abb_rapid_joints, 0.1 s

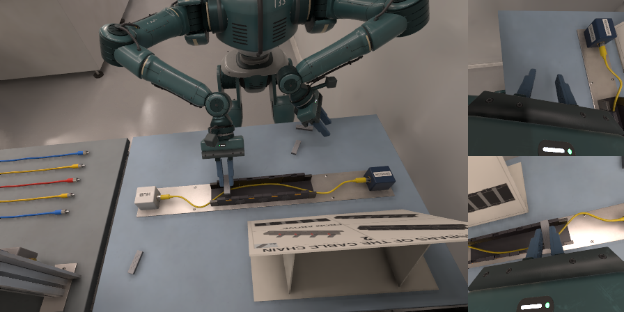R joints 107 33 -118 102 -123 58 85, 588 -138 77, 65 -1 -76, -1 -100 0, 15. L joints 109 21 -119 113 -96 101 159, 416 180 66, 21 60 -77, 95 -32 1, 40. Torso joints 342. Base. Camera 925 -85 673, -58 -4 -82, 5 100 -8
T_ROB_R: MoveAbsJ [106.8,32.9,-117.7,102.2,-123.1,58.1,84.6], vmax, fine, tool0;
T_ROB_R: g_MoveTo 14.8;
T_ROB_L: MoveAbsJ [109.4,20.8,-118.7,113.5,-95.7,100.5,159.3], vmax, fine, tool0;
T_ROB_L: g_MoveTo 40.0;
Set_torso [341.8];
Set_base [0.0,0.0,0.0];

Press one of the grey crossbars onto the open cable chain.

T_ROB_R: MoveAbsJ [106.4,33.3,-117.8,102.4,-124.0,57.1,84.1], vmax, fine, tool0;
T_ROB_R: g_MoveTo 0.0;
